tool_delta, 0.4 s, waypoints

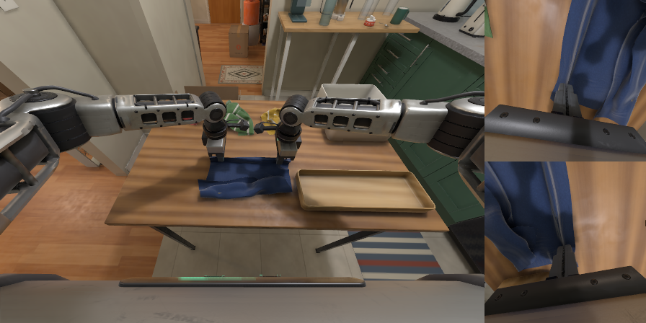R 132 464 339, 1 100 0, 2 0 100, 2. L -76 461 350, 0 100 0, -2 0 -100, 2. Base. Head 0 54. Camera 1338, 0 81 58, 100 0 0

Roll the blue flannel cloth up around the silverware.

R499492485499501499503 L499509483500500501503
